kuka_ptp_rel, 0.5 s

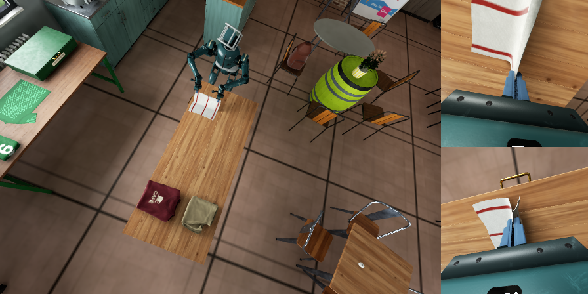R joints 100 23 -95 66 -84 89 -48, 589 -147 940, 8 0 -100, -100 -1 -8, 3. L joints 103 19 -102 63 101 -86 -46, 590 117 939, 8 0 -100, -100 0 -8, 2. Torso joints 307. Base. Camera 1833 320 2724, -37 1 -93, -35 93 15

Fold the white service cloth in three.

R: GRIP(1.4)
L: GRIP(2.3)
